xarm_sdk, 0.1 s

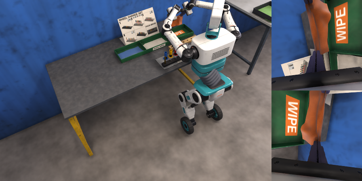R 710 -142 1007, 62 2 -79, 79 2 62, 2. L 704 46 1009, 62 2 -78, -78 -2 -62, 3. Base. Camera -1051 1111 2264, 62 -22 -76, -42 -90 -8
right.set_servo_cartesian([709.9, -142.3, 1006.9, 141.9, 0.1, 91.6])
right.set_gripper_position(16)
left.set_servo_cartesian([703.6, 45.6, 1009.1, -141.6, 0.2, -88.4])
left.set_gripper_position(17)
base.move(0.0, 0.0, 0.0)

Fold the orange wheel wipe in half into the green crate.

right.set_servo_cartesian([740.1, -141.3, 1007.9, 136.1, 0.3, 91.6])
right.set_gripper_position(1)
left.set_servo_cartesian([733.7, 46.9, 1009.5, -135.8, 0.1, -88.3])
left.set_gripper_position(0)
